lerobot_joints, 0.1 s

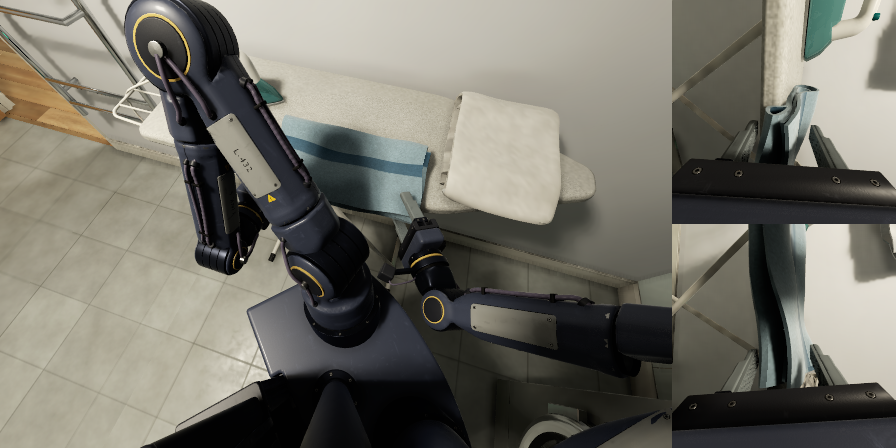R joints -33 58 25 130 -13 -59 -115, 259 249 889, 26 95 -17, 14 14 98, 64. L joints 118 24 -33 146 79 108 -93, 56 454 894, 71 67 -20, 14 14 98, 64. Torso joints 408. Camera 0 57 1404, 20 39 -90, 89 -46 0
{"right_j1.pos": -33.0, "right_j2.pos": 58.3, "right_j3.pos": 24.5, "right_j4.pos": 129.6, "right_j5.pos": -12.8, "right_j6.pos": -58.8, "right_j7.pos": -115.0, "right_grip.pos": 58, "left_j1.pos": 118.4, "left_j2.pos": 23.8, "left_j3.pos": -32.6, "left_j4.pos": 145.6, "left_j5.pos": 79.2, "left_j6.pos": 107.6, "left_j7.pos": -93.1, "left_grip.pos": 59, "t1.pos": 408.3}

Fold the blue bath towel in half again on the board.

{"right_j1.pos": -33.4, "right_j2.pos": 56.5, "right_j3.pos": 25.1, "right_j4.pos": 130.3, "right_j5.pos": -11.7, "right_j6.pos": -58.2, "right_j7.pos": -114.7, "right_grip.pos": 40, "left_j1.pos": 118.8, "left_j2.pos": 22.4, "left_j3.pos": -33.3, "left_j4.pos": 145.5, "left_j5.pos": 78.2, "left_j6.pos": 107.7, "left_j7.pos": -92.0, "left_grip.pos": 40, "t1.pos": 408.4}
